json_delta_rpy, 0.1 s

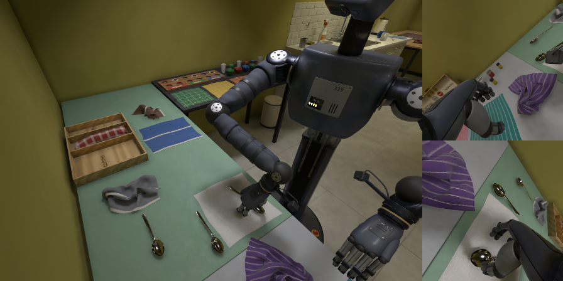R 422 -43 36, -36 -10 -93, 85 -44 -28, 58, tips 15 10 124, 23 84 125, 6 83 125, -10 41 65, -21 40 58. L 482 251 188, 17 0 -99, -95 27 -16, 60, tips 15 -10 124, 21 -84 126, 4 -84 125, -12 -84 121, -27 -87 109. Base. Camera 890 148 732, -59 -53 -61, -68 74 2

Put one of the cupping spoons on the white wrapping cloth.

{"right": {"position": {"x": 2.2, "y": -0.2, "z": 7.9}, "rotation": {"roll": 0.6, "pitch": -2.9, "yaw": 0.4}}}
